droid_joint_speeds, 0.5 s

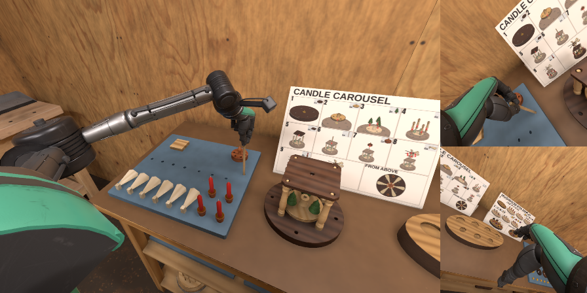R joints 110 113 -74 130 -92 67 -161, 382 -415 332, 25 0 -97, 97 0 25, 96, tips 15 -12 123, 21 106 124, 4 106 125, -13 107 122, -28 104 102. L joints 67 66 -58 106 55 -73 46, 554 308 161, 1 0 -100, -99 -14 -1, 0, tips 15 -40 124, 20 -53 125, 4 -56 125, -10 -40 66, -21 -39 60. Torso joints 287. Base. Head 36 32. Camera 108 53 508, 64 50 -58, 59 -80 -5

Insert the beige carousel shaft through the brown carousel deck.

[0.00, 0.00, 0.00, 0.00, 0.00, 0.00, 0.00, 0.00, 0.000, 0.000, 0.000, 0.000, 0.000, 0.000, 0.000, 0.000, 0.000, 0.000, 0.000, 0.000, 0.000, 0.000, 0.000, 0.07, -0.01, 0.05, 0.00, 0.06, -0.10, -0.03, 1.00, 0.000, 0.000, 0.000, 0.000, 0.000, 0.000, 0.000, 0.000, 0.000, 0.000, 0.000, 0.000, 0.000, 0.000, 0.000, 0.000, 0.000, 0.000, 0.000, 0.00, 0.00]
